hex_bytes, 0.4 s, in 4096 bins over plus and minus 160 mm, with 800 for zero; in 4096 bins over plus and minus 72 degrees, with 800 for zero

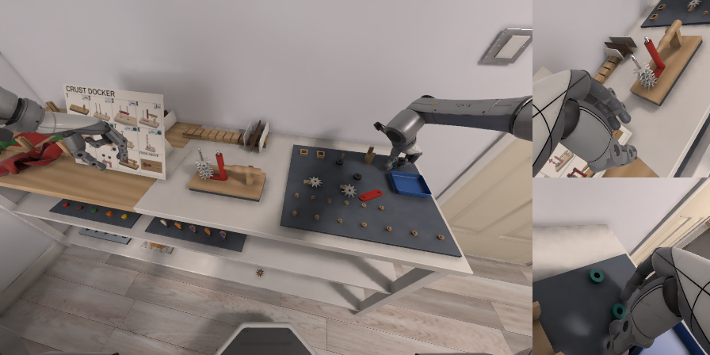R 509 511 557, 0 100 0, 95 0 31, 18, tips 16 27 122, 18 74 124, 7 47 81, -11 43 72. L -404 324 376, 0 100 0, -63 0 -78, 30, tips 15 -28 135, 26 -74 136, 7 -74 135, -11 -44 71. Base. Head 0 46. Camera 528, 0 72 70, 100 0 0

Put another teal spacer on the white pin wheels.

8057FB834800800800D59800800800800800800800800800800800800800800800800800800B67800800800800800800800800800800800800800800800800800
